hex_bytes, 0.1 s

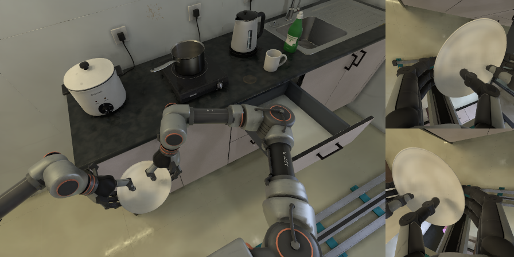R -177 682 316, -34 93 -16, 83 37 41, 40, tips 0 -30 145, 23 29 147, 0 28 147, -23 28 147. L -303 682 254, 34 93 17, 83 -38 41, 41, tips 0 30 145, 23 -28 146, 0 -29 147, -23 -28 147. Base. Camera 1605, -7 79 61, 100 9 0

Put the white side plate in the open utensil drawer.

800800800800800800B57800800800800800800800800800800800800800800800800800800B4D8008008008008008008008008008008008008007C3800
